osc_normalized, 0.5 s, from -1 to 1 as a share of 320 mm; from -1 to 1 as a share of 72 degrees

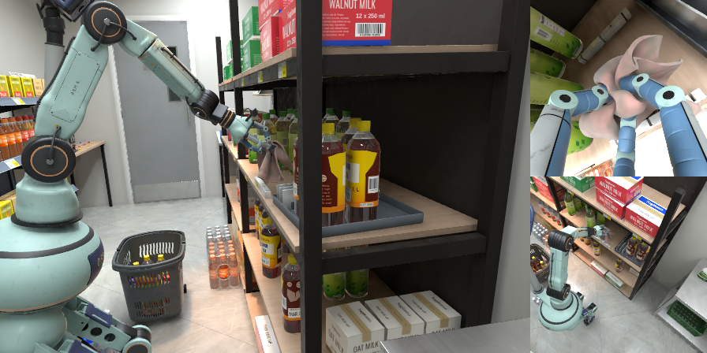R 592 110 1028, 80 -7 -60, -59 -27 -76, 11, tips 0 -11 146, 17 -1 147, 3 12 139. Base. Camera 292 -1009 1204, 24 94 -24, 97 -26 -4

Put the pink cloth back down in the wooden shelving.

[-0.294, -0.008, -0.245, -0.326, 0.037, 0.229, 0.66, 0.000, 0.000, 0.000, 0.000, 0.000, 0.000, 0.000, 0.000, 0.000, 0.000, 0.000, 0.000]
